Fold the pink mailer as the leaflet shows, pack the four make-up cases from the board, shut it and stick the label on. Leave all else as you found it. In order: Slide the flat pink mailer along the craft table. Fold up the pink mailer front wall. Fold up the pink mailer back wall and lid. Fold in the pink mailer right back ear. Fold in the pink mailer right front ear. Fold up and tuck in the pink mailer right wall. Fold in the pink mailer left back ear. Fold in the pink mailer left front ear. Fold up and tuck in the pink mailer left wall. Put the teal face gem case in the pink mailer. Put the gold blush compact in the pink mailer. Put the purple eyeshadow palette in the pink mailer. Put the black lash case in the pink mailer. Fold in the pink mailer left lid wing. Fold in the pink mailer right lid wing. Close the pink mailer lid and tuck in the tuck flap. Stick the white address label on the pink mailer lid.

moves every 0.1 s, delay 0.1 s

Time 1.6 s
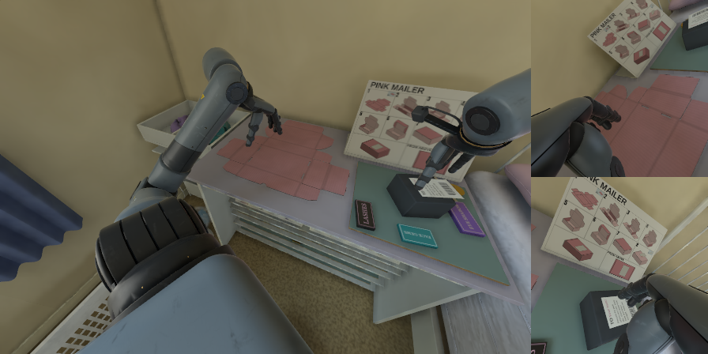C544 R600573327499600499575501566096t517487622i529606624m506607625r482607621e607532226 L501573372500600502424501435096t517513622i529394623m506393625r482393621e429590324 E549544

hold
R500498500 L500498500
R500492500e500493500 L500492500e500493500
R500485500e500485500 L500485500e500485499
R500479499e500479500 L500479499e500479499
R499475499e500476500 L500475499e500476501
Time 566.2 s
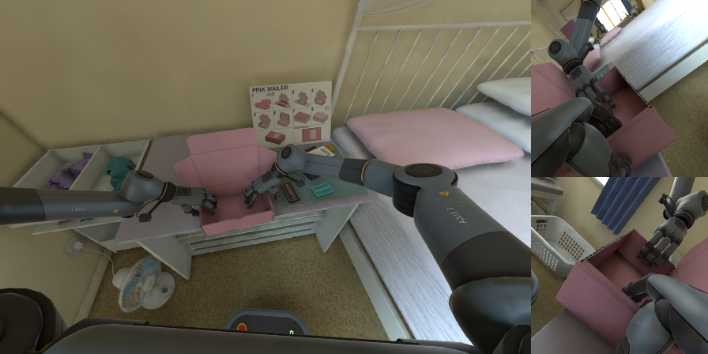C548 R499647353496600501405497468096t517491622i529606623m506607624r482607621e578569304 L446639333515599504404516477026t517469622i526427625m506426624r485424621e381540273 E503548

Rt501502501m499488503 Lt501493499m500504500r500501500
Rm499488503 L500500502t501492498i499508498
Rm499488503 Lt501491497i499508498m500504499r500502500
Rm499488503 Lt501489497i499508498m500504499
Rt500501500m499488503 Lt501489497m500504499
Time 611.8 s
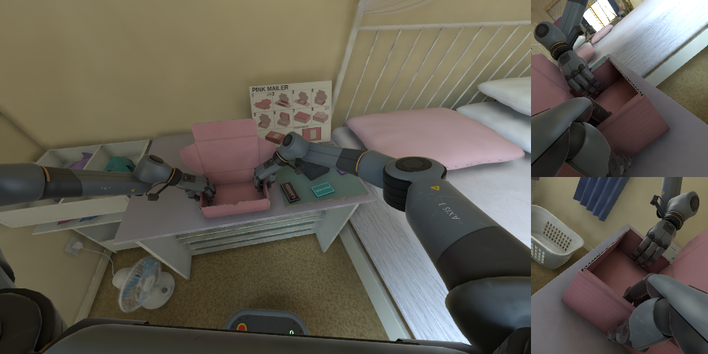C548 R502643365501600500402501482006t517540624i525566624m506559628r486560620e573567306 L442644350511599503402511485011t516466622i525438624m506438624r486438621e388546286 E503548

Lt502526501i502481501m500483501r498483500
Rt505536481m500470481r500496499 Lt502526500i501485501m500485501r499485500
Rm500469480 Lt501514499
Lt499501500i500495500
Rm500468480r500501500 Lt499494501
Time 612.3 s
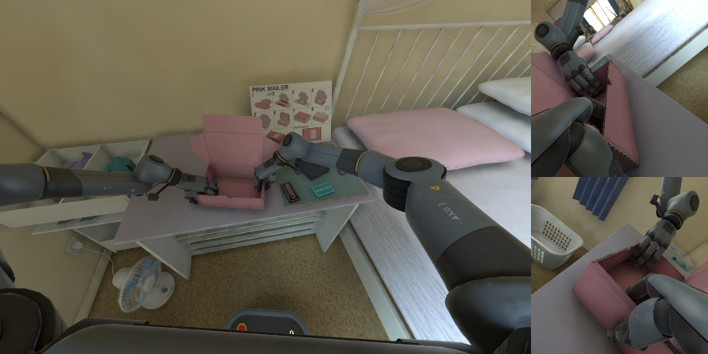C548 R502643365501600500402501483004t519542624i525566624m506558628r487556620e573567306 L442644350511599503402511485063t518496623i527417625m506417625r484418621e388546286 E503548

hold
hold
Rt503535481r500498499
L500499500
L500495500i500501500
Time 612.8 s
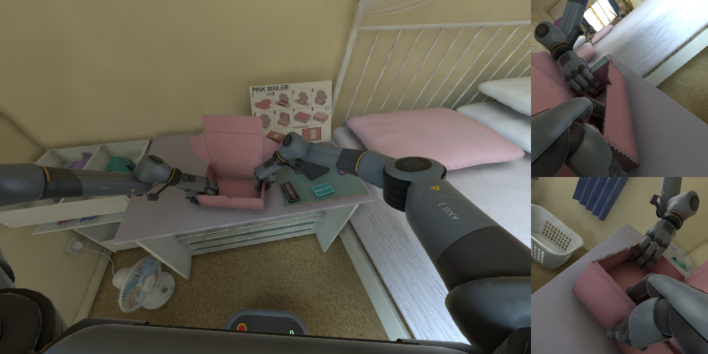C548 R502643365501600500402501483004t519542624i525566624m506558628r487556620e573567306 L442644350511599503402511485059t517491624i527414625m506416625r484417621e388546286 E503548

L500490501
Rm500468479r500499500 L500487501
L500486500i500501500
L500487500
Rr500501501 L500490500i500501500
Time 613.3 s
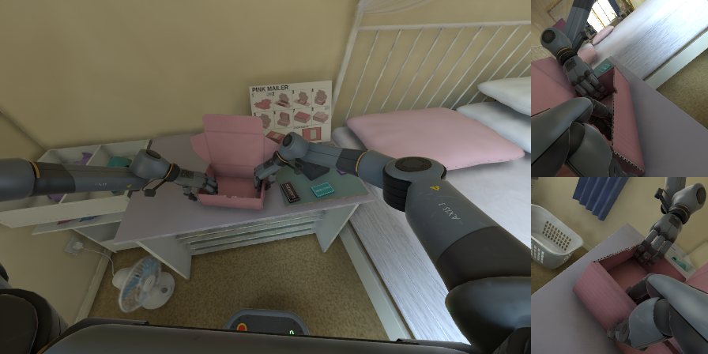C548 R502643365501600500402501483003t519542624i525566624m506558628r487555620e573567306 L442638351511599503402511485058t517491624i527415625m506416625r484417621e387543285 E503548

Li500501500
Rt502535482i500501500
L500500500
Rt502534482i500499499m500469480r500501500
Li500501500
hold
Ri501500500m500468479r500499499 L500499499
hold
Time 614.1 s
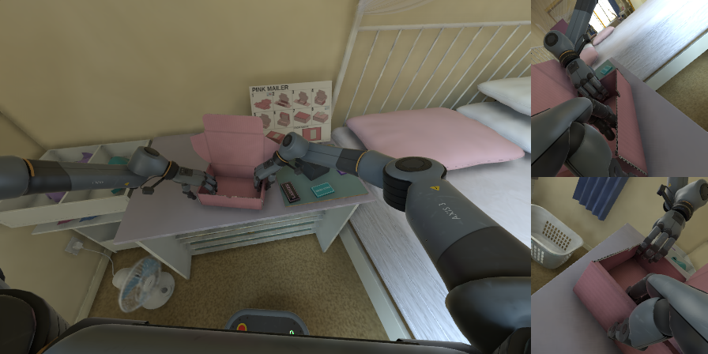C548 R502643365501600500402501483004t519542624i525566623m506558628r487557621e573567306 L442636350511599503402511485058t517491624i527416625m506416625r484417621e387541284 E503548

hold
Rt501528486m500476487r500498500
Rt500511496m500489495r500499500
Rt500499500m500500499r500501500
Rt500499500i500501500m500501500r500502500
Rt500499500i500503500m500501500r500503500
Rt500498500i500504500m500502500r500504500
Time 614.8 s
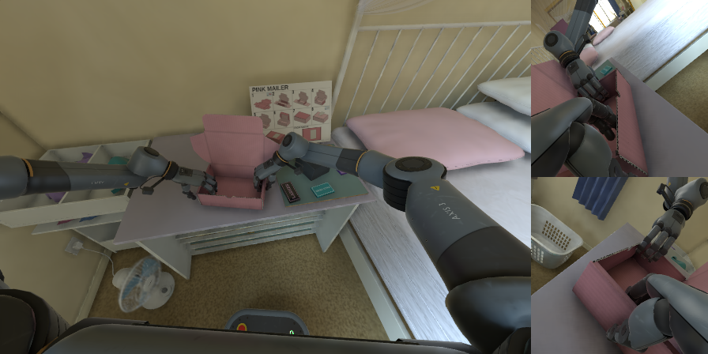C548 R502643365501600500401501483007t519540624i525567623m506560628r487557620e573567306 L442636350511599503402511485058t517491624i527416625m506416625r484417621e387541284 E503548

Rt499494500i501506501m500504499r499506500
Rt498484498i501512501m500512497r499511501
Rt498481499i502517502m500514498r499512501
Rt499482499i502518501m500514498r499517501
Ri501511500r499511500
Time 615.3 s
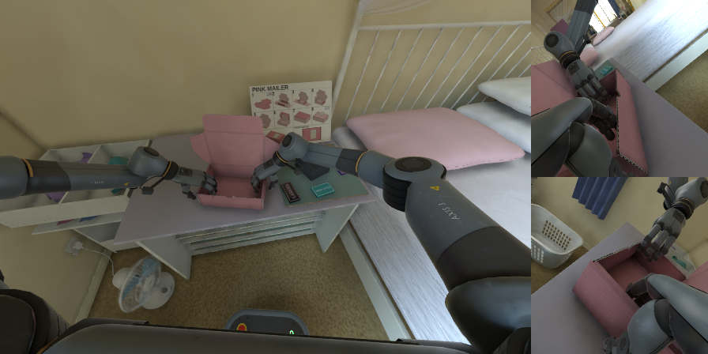C548 R502643365502600500401502483039t517523623i527584625m506573626r485571621e573567306 L442636350511599503402511485057t517491624i527417625m506416625r484417621e387541283 E503548

Ri500504499r500505500
Ri500499500m500501500
Ri500497500
Ri500496500
Ri500495500
Ri500496500
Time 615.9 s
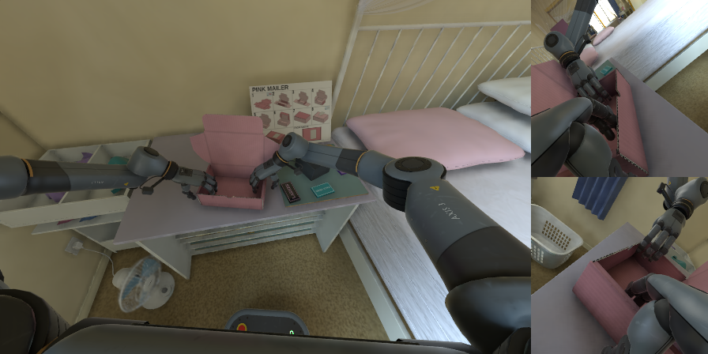C548 R502643365502600500401501483052t517515623i527588625m506579625r485578621e573567306 L442636350511599503402511485057t517491624i527417625m506416625r484417621e387541283 E503548

Ri500496500
Ri500496500
Ri500495500 L500500496
Ri500495500 L501500492
L502500489i500499500
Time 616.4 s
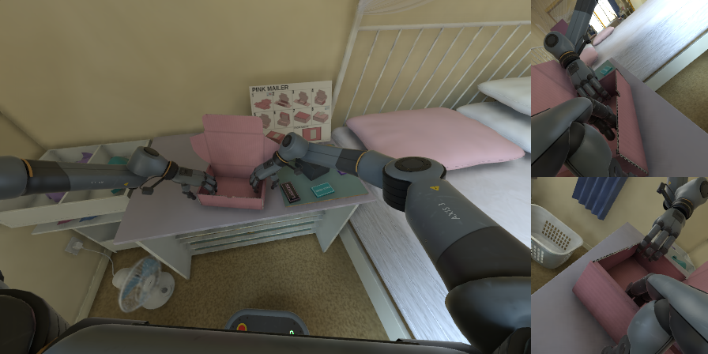C548 R502643365502600500401501483049t517515623i527582625m506579625r485578621e573567305 L442636350511599503402511485057t517491624i527417625m506416625r484417621e386541283 E503548

L502499487
L502499486
L502500485
L502500485
L502500485i500501500
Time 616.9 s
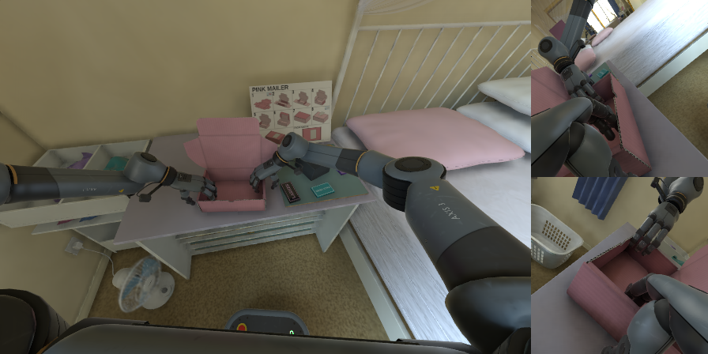C548 R502643365502600500401502483047t517515623i526578625m506579625r485578621e573567306 L443636343511599503402511485058t517491624i527416625m506416625r484417621e384540279 E503548

L502500487
L502500489
L501500492
L501500495
Li500501500
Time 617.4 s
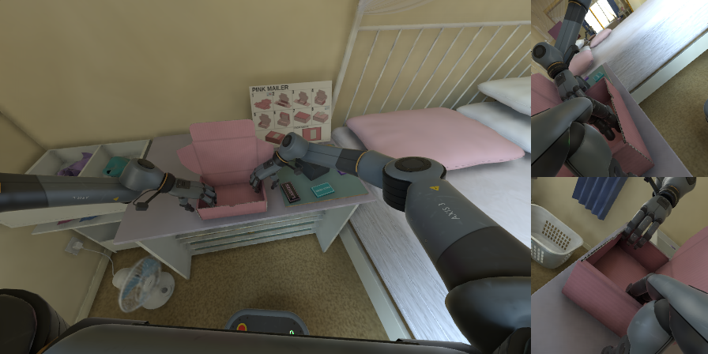C548 R502643365502600500401502483047t517515623i526578625m506579625r485578621e573567306 L444636337511599503402511485058t517491624i527416625m506416625r484417621e382538275 E503548

hold
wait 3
R500499499
R500498498
hold
hold
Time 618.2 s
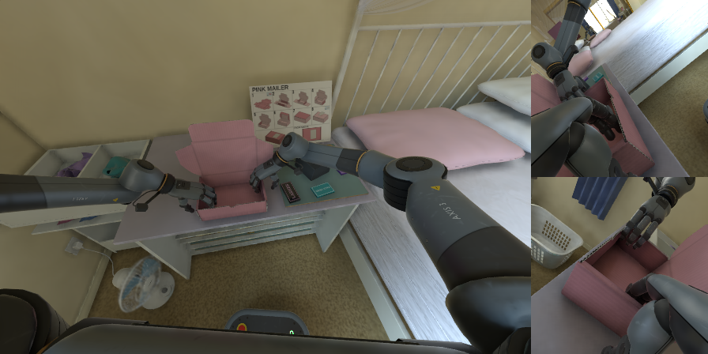C548 R502643364502600500401502483047t517515623i526578625m506579625r485578621e574567305 L444636336511599503402511485057t517491624i527417625m506416625r484417621e382538275 E503548

R500498500t500499500i500501500r500501500 L500498500
R500487498t500493500i501506500m500506500r499507500 L500490502
R501474497t500488500i501512500m500512500r499512500 L499482503
R501468496t500484500i501516500m500516500r499516500 L499478502
R500467495t500483500i502517500m500517500r499514500 L500477501
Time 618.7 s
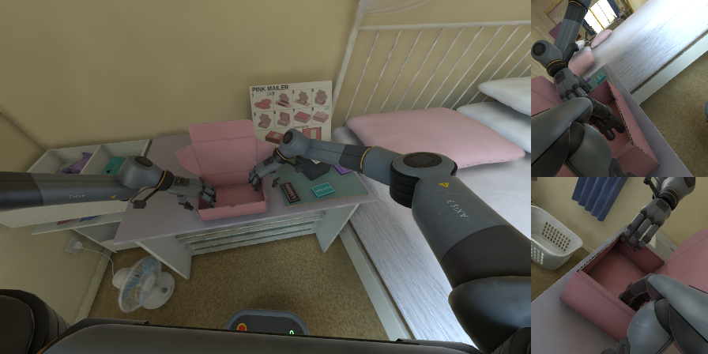C548 R502638364502600500401502483059t517509623i527585625m506585625r484585621e576563305 L444632337511599503402511485057t517491624i527417625m506416625r484417621e382537273 E503548

R500469496t500483499i501515499m500517500r499516500 L500477501e500489494
R501471497 L500479501
R501482498i500504499r499507500 L500487501
R501494499
hold
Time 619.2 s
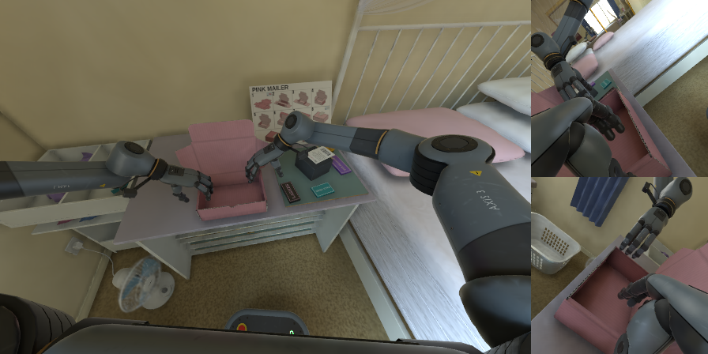C548 R502622362502600500401502483096t517488622i529606624m506607625r482606621e581554305 L444621338511599503402511485057t517491624i527417625m506416625r484417621e381532270 E503548

hold
hold
R517497492 L489497496
R534495485 L478495493
R542495482500499500500 L474494491
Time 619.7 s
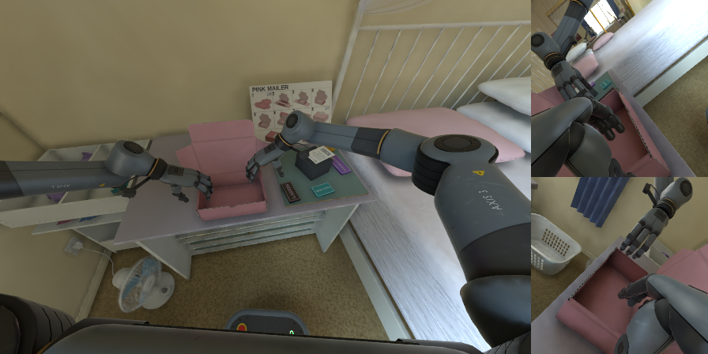C548 R505622360502600500401502483096t517487622i529606624m506607625r482607621e584553304 L442621337511599503402511485057t517490624i527417625m506416625r484417621e381532268 E503548

R541498482500498500500 L475495490
R540501481499497500500 L479498486
R539502480499496500500 L483501480
R539503479500495500500 L486501476
R539503479500495500500 L487501474
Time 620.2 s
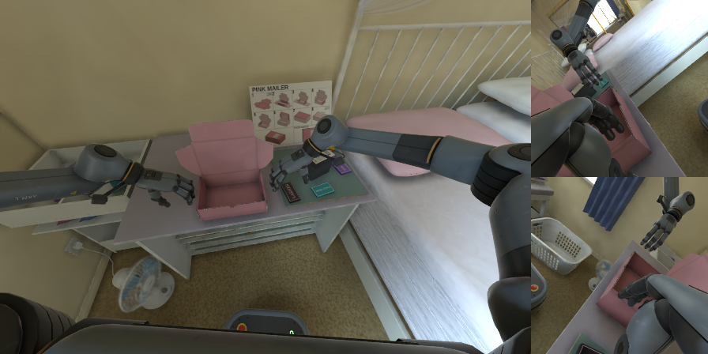C548 R526621350501600500402501479096t517487622i529606624m506607625r482607621e602551293 L430619330511599503402512485057t517490624i527417625m506416625r484417621e378531258 E503548

R539504478499495500500 L487501474
R538504478499495500500 L487500476
R539504479499495499500 L486501475
R538503480500495499500 L486501475
R538503480500495500500 L486501475
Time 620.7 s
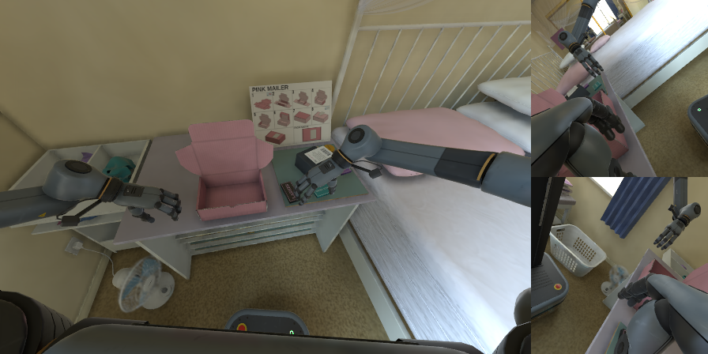C548 R547623339501600500405501470096t517487622i529606624m506607625r482607621e615549280 L422619316511599503402511485057t517490624i527417625m506416625r484417621e377530244 E503548

R535503481499495500500e512492480 L488501477
R521502488 L492500486
R507500496
hold
hold
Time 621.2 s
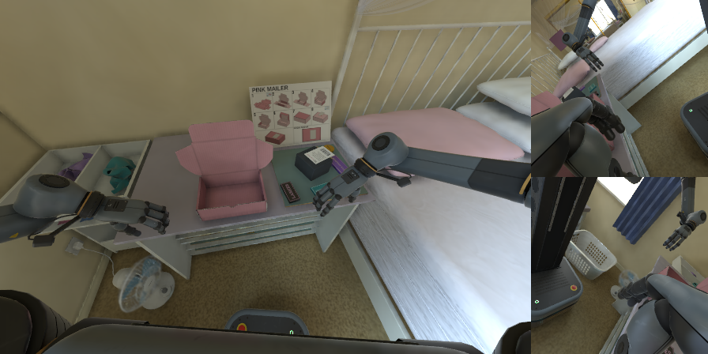C548 R561624331501600500407501464096t517487622i529606624m506607625r482607621e620546272 L417620308511599503402511485057t517490624i527417625m506416625r484417621e377529235 E503548

hold
hold
hold
L500500499
hold
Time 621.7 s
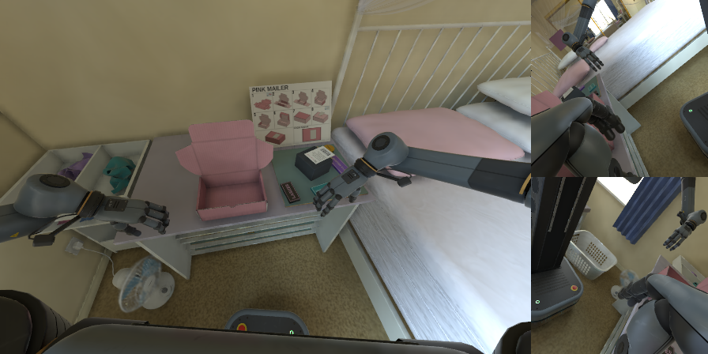C548 R561624331501600500407501464096t517487622i529606624m506607625r482607621e620546272 L417620308511599503402511485057t517490624i527417625m506416625r484417621e378529235 E503548

hold
R500500500
hold
B504500500
B516500500
B531500500
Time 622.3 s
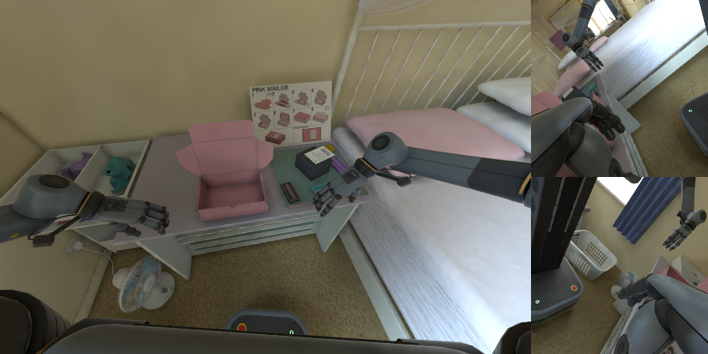C548 R561624332502600500407501464096t517487622i529606624m506607625r482607621e620546272 L417620307511599503402511485057t517490624i527417625m506416625r484417621e378529235 E503548

B544500500
B551500500
B553500501
B546500501
B534500501
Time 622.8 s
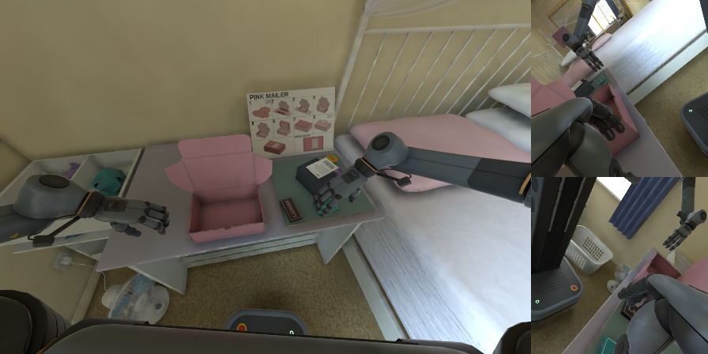C548 R561625331501600500407501464096t517487622i529606624m506607625r482607621e620546271 L417620307511599503402511485057t517490624i527417625m506416625r484417621e378529234 E503548

B518500500
hold
hold
hold
hold
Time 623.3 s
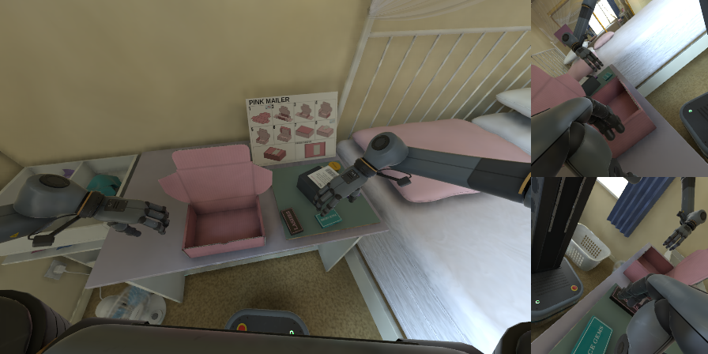C548 R561624331501600500407501464096t517487622i529606624m506607625r482607621e620546272 L417620307511599503402511485057t517490624i527417625m506416625r484417621e378529235 E503548

hold
hold
hold
hold
hold
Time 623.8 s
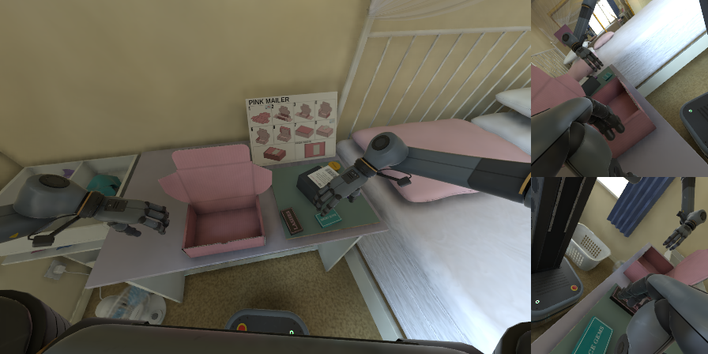C548 R561624331501600500407501464096t517487622i529606624m506607625r482607621e620546272 L417620307511599503402511485057t517490624i527417625m506416625r484417621e378529235 E503548

R500502500
R499510499
R498518498500499501500
R498521498
R498522499500499501500
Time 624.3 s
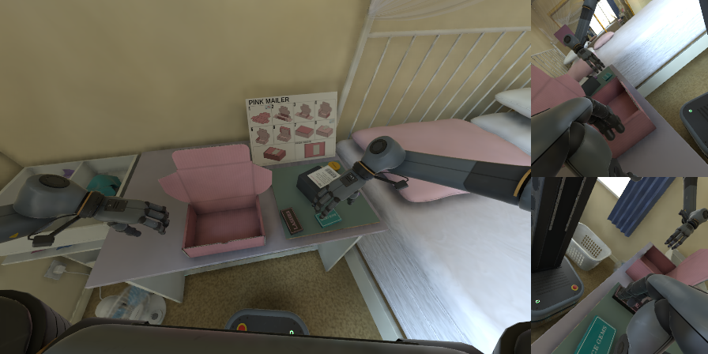C548 R560628331501600500407501464096t517487622i529606624m506607625r482607621e620548272 L417620307511599503402511485057t517490624i527417625m506416625r484417621e378529235 E503548

R499522499
R500522500
R500522500
R500521500
R500513499
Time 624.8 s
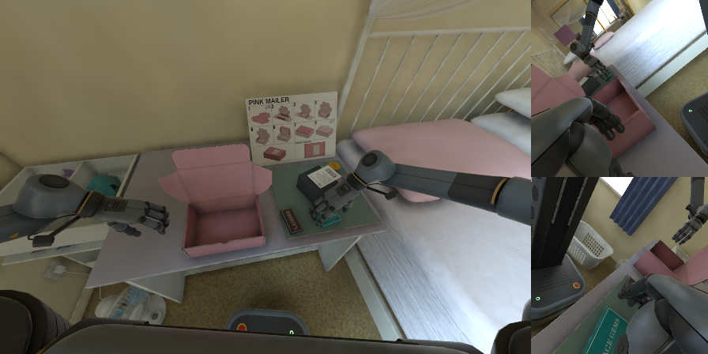C548 R560641331500600500407500463096t517487622i529606624m506607625r482607621e618554275 L417620307511599503402511485057t517490624i527417625m506416625r484417621e378529235 E503548

R500504500
hold
hold
R500501500
R500502500
R500503500
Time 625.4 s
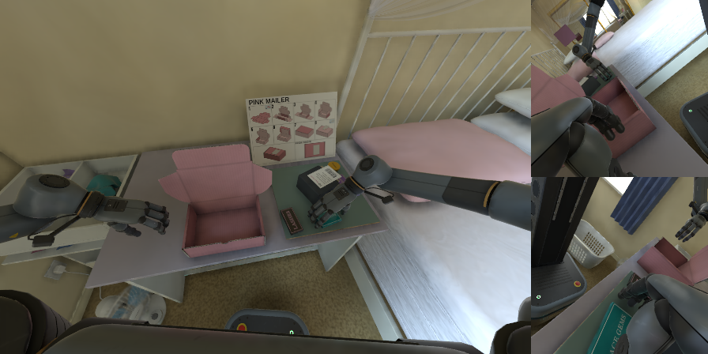C548 R560644331500600500407500463096t517487622i529606624m506607625r482607621e618556275 L417620307511599503402511485057t517490624i527417625m506416625r484417621e378529235 E503548

R500503500
R500504500
R500504500
R500500500
hold
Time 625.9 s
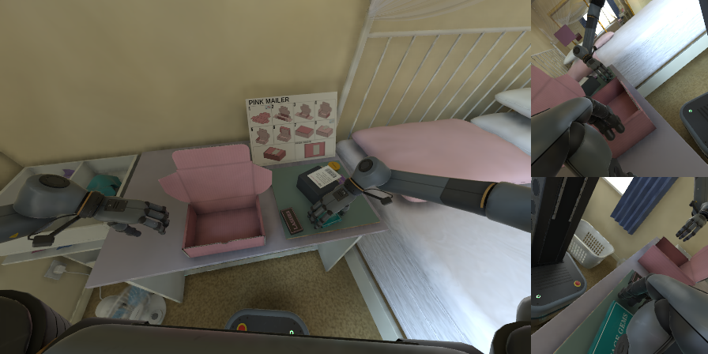C548 R559645331500600500407500463096t517487622i529606624m506607625r482607621e617557276 L417620307511599503402511485057t517490624i527417625m506416625r484417621e378529235 E503548

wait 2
Rm500499499
hold
Rt500503501i500498501m500497500r500497500
Rt500508502i499492501m500492500r501492500
Rt500511501i499489501m500487500r501489500
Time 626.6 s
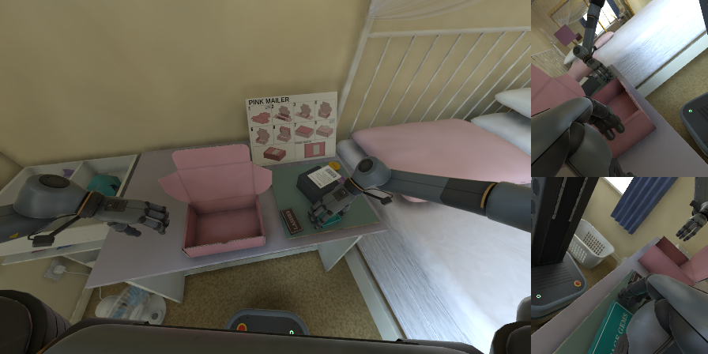C548 R559645331500600500407500463096t517488622i529604624m506606624r482605621e617557276 L417620307511599503402511485057t517490624i527417625m506416625r484417621e378529235 E503548

Rt500512501i499488500m500487500r501489500
R501500500t500512500i499489500m500487501r501489500
Rt500504501i500499501m500500501r500495500
Rt500512502i500497501m500500501r500500499
R500501500t500521502i500493501m500499500r500499500
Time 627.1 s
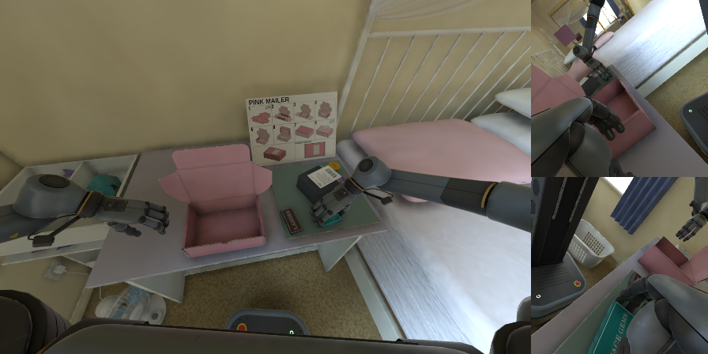C548 R560645331500600500407500463082t517496623i528594625m506594625r483593621e617556276 L417620307511599503402511485057t517490624i527417625m506416625r484417621e378529235 E503548

Rt500521502i499491501m500497500
Rt501520501i499489501m500495500r500497501
Rm500494500
hold
Rr500498500
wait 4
R500500500
hold
hold
hold
R500501500
hold
hold
R500497500
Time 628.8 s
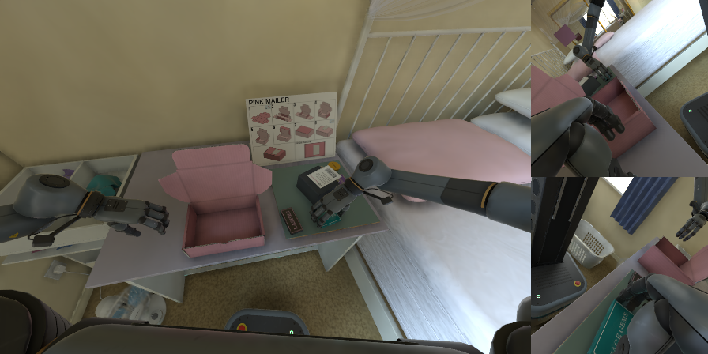C548 R560645331500600500407500463080t517498624i528595625m506595625r483594621e617556276 L417620307511599503402511485057t517490624i527417625m506416625r484417621e378529235 E503548

R500493500
R500488500
R500484500
R500479499
R500476498
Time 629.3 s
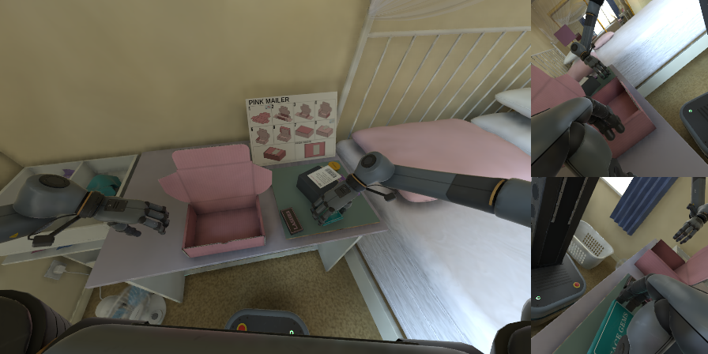C548 R560639331500600500407500463080t517499624i528595625m506595625r483594621e618554275 L417620307511599503402511485057t517490624i527417625m506416625r484417621e378529235 E503548

R500484498
hold
hold
hold
hold
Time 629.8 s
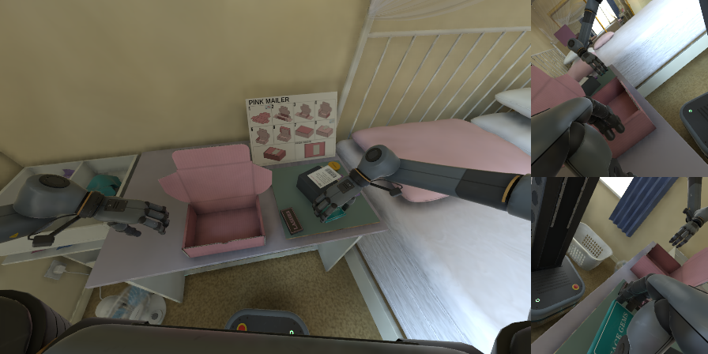C548 R560634330500600500407500463080t517499624i528595625m506595625r483594621e619551273 L417620307511599503402511485057t517490624i527417625m506416625r484417621e378529235 E503548

R493485497
R486471493
R479472492500501500500
R473481492
R468489493499503501500t502519501r500497500
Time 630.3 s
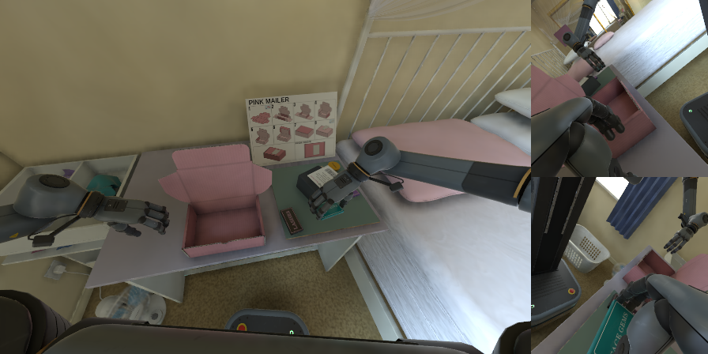C548 R553624328500600500407500464080t517499624i528595625m506595625r483594621e620547272 L417620307511599503402511485057t517490624i527417625m506416625r484417621e378529235 E503548

R464494493500504501500
R462498492500504501500
R462498492500503500500
R462497492500503500500
R462497493500504501500e490498515
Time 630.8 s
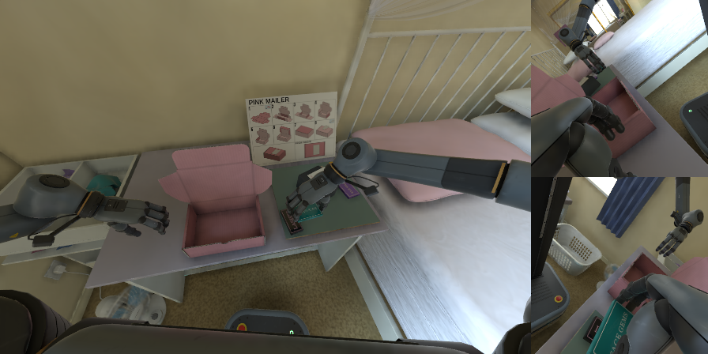C548 R533622324500600500405500469080t518498624i528595625m506595625r483594621e617547277 L417620307511599503402511485057t517490624i527417625m506416625r484417621e378529235 E503548

R463499492500504501500
R463499493
R462500493500502500500
R462500494
R462500494500502501500
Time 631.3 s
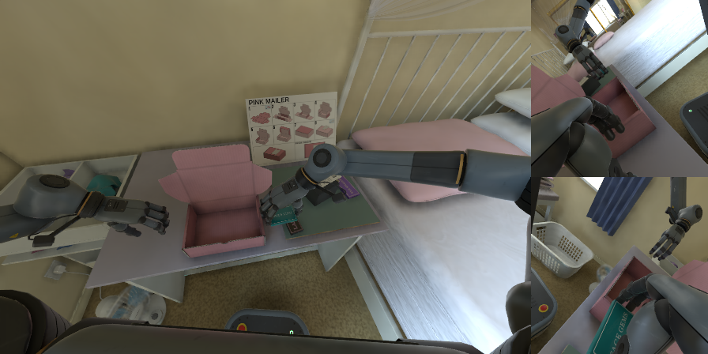C548 R513622320500600499403500475080t518498624i528595625m506595625r483594621e609548287 L417620307511599503402511485057t517490624i527417625m506416625r484417621e378529235 E503548

R462500493500502501500
R463500492
R463500492501502500500t500519501i500489501r500496501
R462500493
R462500493500502500500
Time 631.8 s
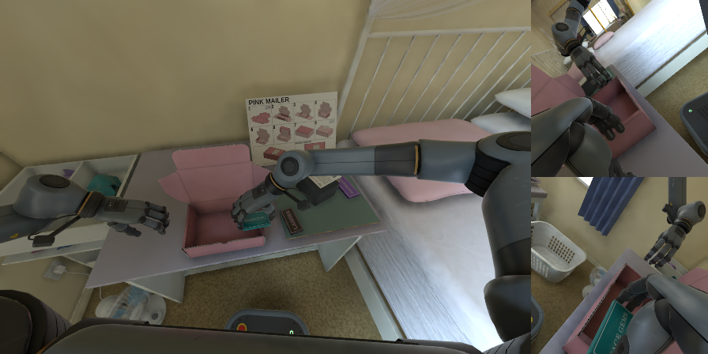C548 R492622316500600500402500478080t518498624i528595625m506595625r483593621e596548298 L417620307511599503402511485057t517490624i527417625m506416625r484417621e378529235 E503548

R462501492500502501500i500489501r500498500
R462500493501502501500
R462499493
R462500493500502500500
R463507493
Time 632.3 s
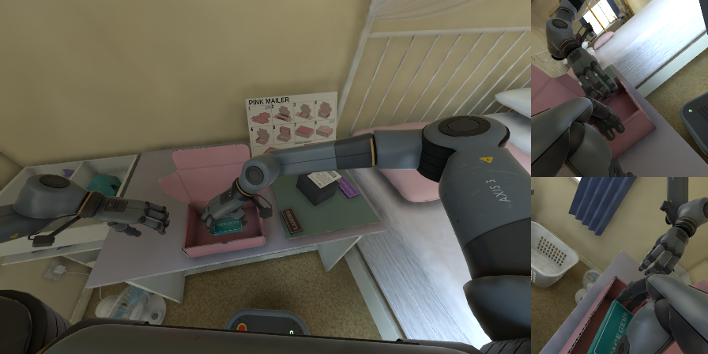C548 R471622313500600500402500481080t517499624i528595625m506595625r483594621e579546306 L417620307511599503402511485057t517490624i527417625m506416625r484417621e378529235 E503548

R468512494
R481509497
hold
hold
hold
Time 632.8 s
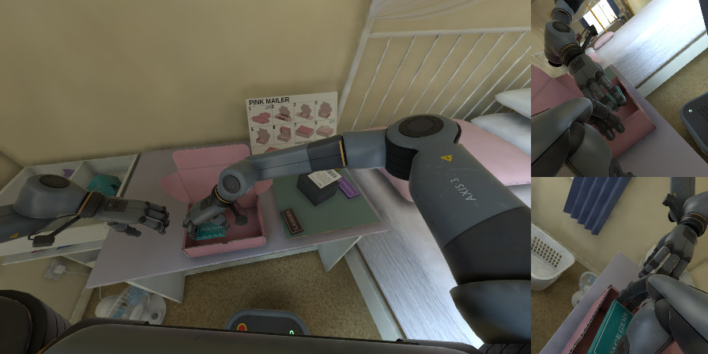C548 R460626311500600499402500482080t517499624i528595625m506595625r483594621e566547309 L417620307511599503402511485057t517490624i527417625m506416625r484417621e378529235 E503548

R500512500
R499525501
R500530501
R501529500
R501528499
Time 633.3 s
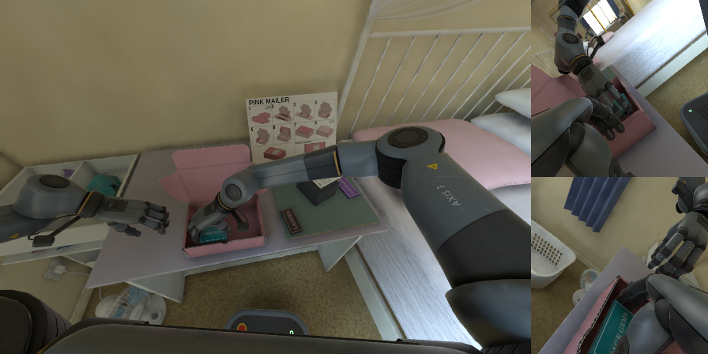C548 R460636311500600499402500482080t517499624i528595625m506595625r483594621e565553309 L417620307511599503402511485057t517490624i527417625m506416625r484417621e378529235 E503548

R501526500
R501516500
R500505499
R500500500
hold
hold
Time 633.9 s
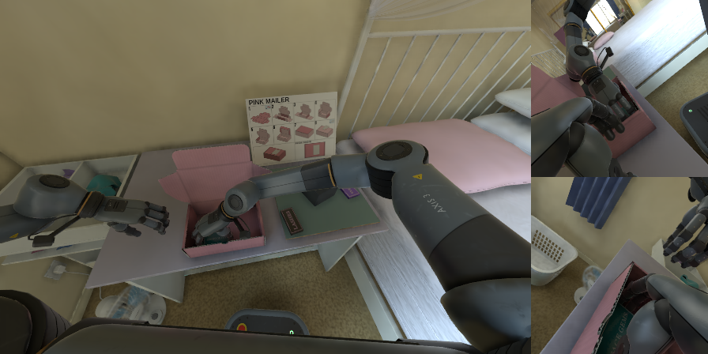C548 R461645311500600499402499482080t517499624i528595625m506595625r483594621e563560309 L417620307511599503402511485057t517490624i527417625m506416625r484417621e378529235 E503548

R500502500
R500503500
R500504500
R500504500
R500504500
